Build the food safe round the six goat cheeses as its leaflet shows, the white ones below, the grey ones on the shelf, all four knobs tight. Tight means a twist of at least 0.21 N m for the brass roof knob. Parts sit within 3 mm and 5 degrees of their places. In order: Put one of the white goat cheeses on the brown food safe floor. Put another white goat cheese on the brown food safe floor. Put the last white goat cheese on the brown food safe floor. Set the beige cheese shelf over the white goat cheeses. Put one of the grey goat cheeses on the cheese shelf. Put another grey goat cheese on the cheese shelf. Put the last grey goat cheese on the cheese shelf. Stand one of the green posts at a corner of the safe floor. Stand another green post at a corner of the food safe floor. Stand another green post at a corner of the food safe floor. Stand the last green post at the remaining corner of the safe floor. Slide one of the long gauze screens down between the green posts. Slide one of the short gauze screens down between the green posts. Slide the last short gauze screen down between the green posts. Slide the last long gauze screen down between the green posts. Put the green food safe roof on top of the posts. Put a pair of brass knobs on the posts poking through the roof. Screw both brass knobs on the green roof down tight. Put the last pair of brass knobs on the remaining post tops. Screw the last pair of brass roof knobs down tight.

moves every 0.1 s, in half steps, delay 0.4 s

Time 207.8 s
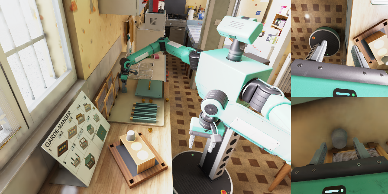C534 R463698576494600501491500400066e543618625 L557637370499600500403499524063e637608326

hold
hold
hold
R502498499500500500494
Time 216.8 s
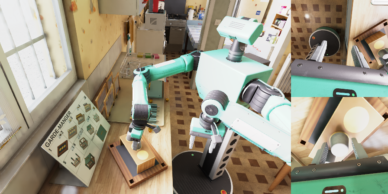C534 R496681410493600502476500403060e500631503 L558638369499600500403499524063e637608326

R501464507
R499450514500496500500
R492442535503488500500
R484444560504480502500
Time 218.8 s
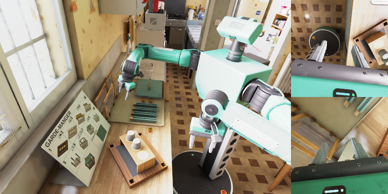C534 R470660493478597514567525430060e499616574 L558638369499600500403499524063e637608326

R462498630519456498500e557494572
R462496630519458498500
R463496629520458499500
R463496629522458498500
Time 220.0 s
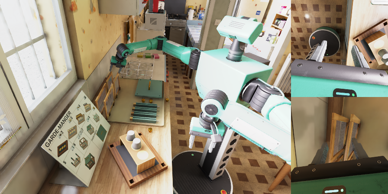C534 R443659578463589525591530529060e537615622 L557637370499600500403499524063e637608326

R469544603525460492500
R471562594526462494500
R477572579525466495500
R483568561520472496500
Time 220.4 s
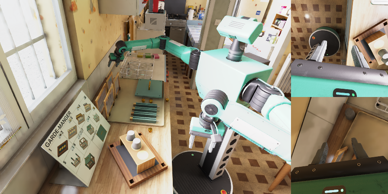C534 R436661602459587529581520555060e543615625 L557637370499600500403499524063e637608326

R489554540513478497500
R495534522509486498500
R499516508
hold
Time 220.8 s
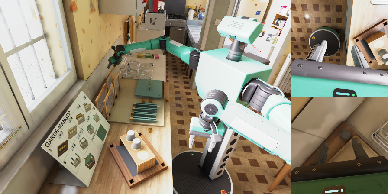C534 R429674621455583532565505576060e545616626 L557637370499600500403499524063e637608326

hold
hold
hold
hold
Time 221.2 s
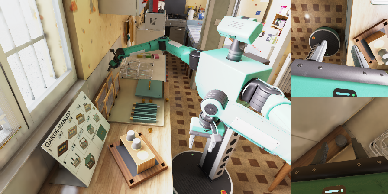C534 R428681626453582533558500581060e544617626 L557637370499600500403499524063e637608326

R503496497
R503496495
R503494495
hold
R503496497
hold
R503498500500500500507
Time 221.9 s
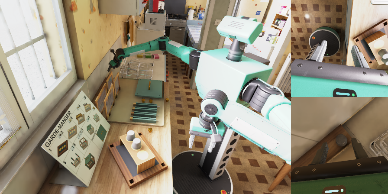C534 R428681625454582533558500581060e544617625 L557637370499600500403499524063e637608326

R501504502
R497512503
R494524505500502500500
R489536509501504502500
R489544512501506502500
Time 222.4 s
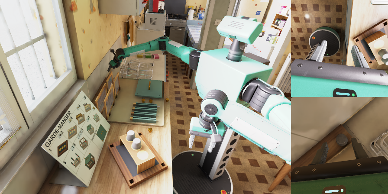C534 R428681625454582533558500581066e544617625 L557637370499600500403499524063e637608326

R489546512e469506481
R489542509500502500500
R491536508500502500500
R495534507
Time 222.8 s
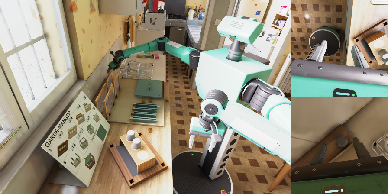C534 R426688627454582534560500580067e540618623 L557637370499600500403499524063e637608326

R495526507
R498518504
R501510502
R501504502
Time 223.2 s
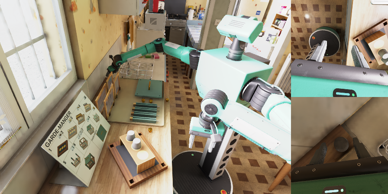C534 R423697629455582535562500579067e535620620 L557638370499600500403499525063e637607326

R502498499
hold
hold
R502496499500500500494
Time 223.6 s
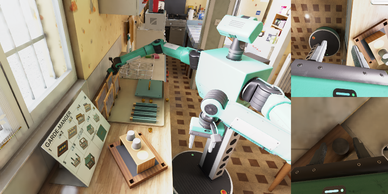C534 R422701630455582535562500579067e534621619 L557637370499600500403499524063e637607326

hold
R502496499501500502494
hold
R504498499500500500494
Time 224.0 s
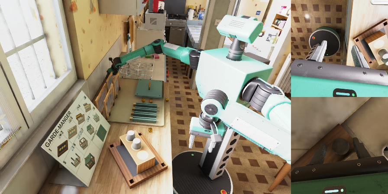C534 R422702630455582535562500579067e533621619 L557637370499600500403499524063e637607326

hold
R503496500500500500494
hold
R502496499500500500494
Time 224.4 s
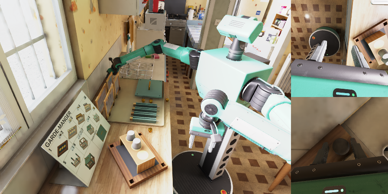C534 R422701630455582536562500579056e533621619 L557637370499600500403499524063e637607326

hold
hold
R503490497
R503480497500500500494
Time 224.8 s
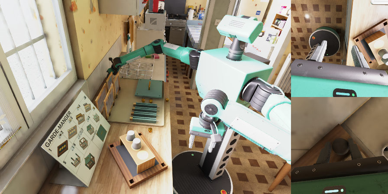C534 R422701630455582536562500579042e533621619 L557637370499600500403499524063e637607326

R503462500
R503442500
R503426500500502503500
R504420499
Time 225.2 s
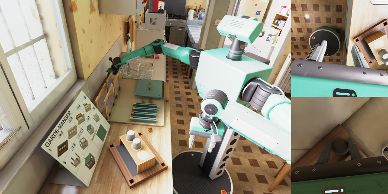C534 R422700630455582535561500579041e534621619 L557637370499600500403499524063e637607326

R503432500
R502450499
R500472497
hold
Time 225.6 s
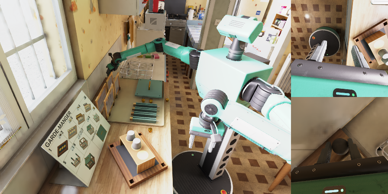C534 R422689630455582536562500578041e536619621 L557637370499600500403499524063e637607326

R503496500
hold
hold
hold
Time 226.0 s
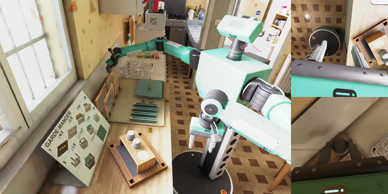C534 R422680630455582536562500578041e538617622 L557637370499600500403499524063e637607326

R505484491497504500500
R510468481494508499500
R515446467490516498500
R518426456486522499500
R523408440483528498500
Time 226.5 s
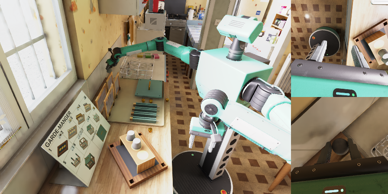C534 R422679629455582536563501578041e538617622 L557637370499600500403499524063e637607326

R528402430480534498500
R532412416479536497500
R536432408479536497500
R540456395481538495500
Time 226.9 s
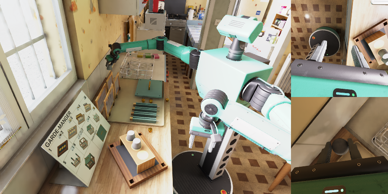C534 R425668622460585534572506569041e539616622 L557637370499600500403499524063e637607326

R544474384482538494500
R545490375483538496500
R547498371483538496500e462496469 Le496500501
R548500370485538494500e457496463
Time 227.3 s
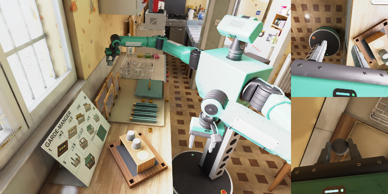C534 R432651602472591529589513544041e534614620 L557637370499600500403499524063e637607326

R548498370486540493500e451500460
R550500368486540493500e449504454
R548500370488540492500e448502449
R548500370488540492500e446502444
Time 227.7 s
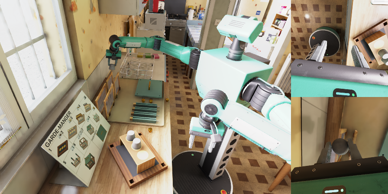C534 R441650576483595525598513517041e528614614 L557637370499600500403499524063e637607326

R548500370490540490500e448504439
R550500368490540490500e447498435
R548498370492540491500e450482433 Le496498501
R547498371494540489500e453468427
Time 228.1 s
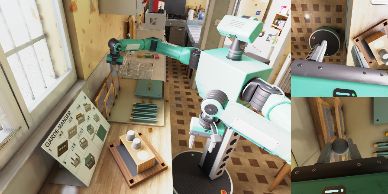C534 R450650552493597521599509491041e520614607 L557637370499600500403499524063e637607326

R548498373494538489500e455472423
R548498370494540489500e458474421
R548498373497540490500e461482418
R548496375497540490500e464490415
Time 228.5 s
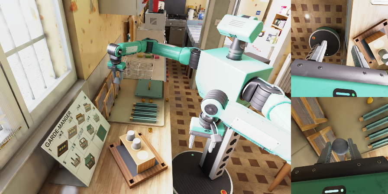C534 R459650525505599516593501462041e510613595 L557637370499600500403499524063e637607326

R548498373498540488500e466498409
R546498374500540487500
R548498373501538486500
R546498374501538486500
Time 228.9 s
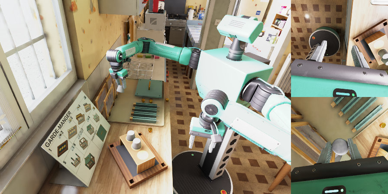C534 R469650498516598510578493437041e501607579 L557638369499600500403499524063e637607326

R546496374501538486500
R546496377501538486500
R546496377504538486500
R546498379506538485500
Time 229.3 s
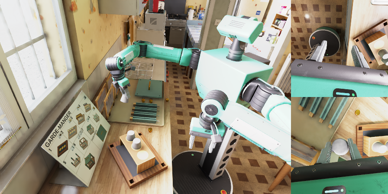C534 R480650467530595504552487416041e494607554 L558638369499600500403499524063e637608326

R548498375507538484500e508502387
R545502378507536484500
R544508381507536484500
R544524386509536482500
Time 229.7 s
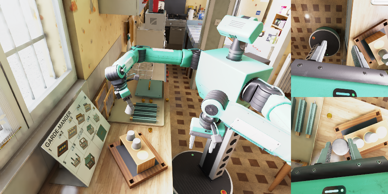C534 R490650441540592497525486404041e493608532 L558638369499600500403499524063e637608326

R540540392509536482500
R533550411509530485500
R527550429507526486500
R519538451505520491500
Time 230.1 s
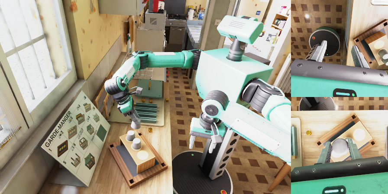C534 R499652414550586492498492400041e497611509 L558638369499600500403499524063e637608326

R513526469505514493500
R505512488
hold
hold
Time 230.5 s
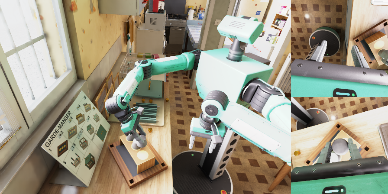C534 R504661399557581487480498402041e501616497 L558638369499600500403499524063e637608326

hold
hold
hold
R504498507
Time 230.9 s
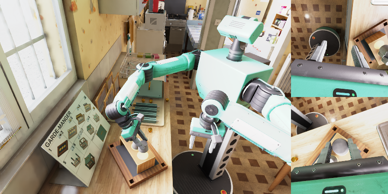C534 R505664395558580486476501403041e504619493 L558638369499600500403499524063e637608326

R503498510
hold
hold
hold
R501506502
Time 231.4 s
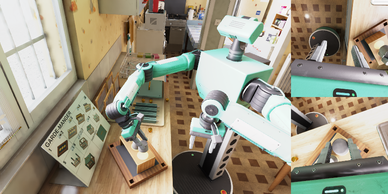C534 R506664396558581486476500403041e503619493 L558638369499600500403499524063e637608326

R501514502
R504526502499500498500
R504536502
R503538503
